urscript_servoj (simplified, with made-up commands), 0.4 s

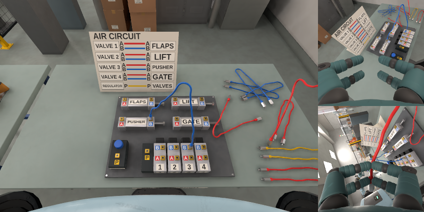R joints 68 126 -79 112 -8 68 -78, 342 -401 1207, 52 78 -35, -42 -12 -90, 0, tips 19 -6 109, 19 8 110, -19 9 108, -19 -9 108. L joints 59 120 -51 114 149 -66 19, 381 381 1241, 45 -60 -66, -86 -50 -13, 26, tips 19 21 109, 19 -21 109, -19 -21 109, -19 21 109. Torso joints 793. Base. Head 0 57. Camera 120 0 1480, 54 0 -84, 0 -100 0
right: servoj([1.1940, 2.2035, -1.3823, 1.9557, -0.1465, 1.1804, -1.3573])
right: rq_move(255)
right: set_thumb([0.019, -0.006, 0.109])
right: set_index([0.019, 0.008, 0.110])
right: set_middle([-0.019, 0.009, 0.108])
right: set_ring([-0.019, -0.009, 0.108])
left: servoj([1.0295, 2.0930, -0.8923, 1.9878, 2.6025, -1.1568, 0.3343])
left: rq_move(196)
left: set_thumb([0.019, 0.021, 0.109])
left: set_index([0.019, -0.021, 0.109])
left: set_middle([-0.019, -0.021, 0.109])
left: set_ring([-0.019, 0.021, 0.109])
set_torso([0.793])
set_base([0.000, 0.000, 0.0000])
set_head([0.0000, 0.9966])

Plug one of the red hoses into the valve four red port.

right: servoj([0.8256, 2.1601, -1.1207, 2.1249, -0.5649, 1.0493, -0.9520])
right: set_thumb([0.019, 0.003, 0.102])
right: set_index([0.019, -0.007, 0.097])
right: set_middle([-0.019, -0.002, 0.099])
right: set_ring([-0.019, 0.003, 0.098])
left: servoj([1.0294, 2.0926, -0.8925, 1.9868, 2.6027, -1.1578, 0.3337])
left: rq_move(195)
left: set_index([0.019, -0.022, 0.109])
left: set_middle([-0.019, -0.022, 0.109])
left: set_ring([-0.019, 0.022, 0.109])
set_head([-0.0022, 0.9956])
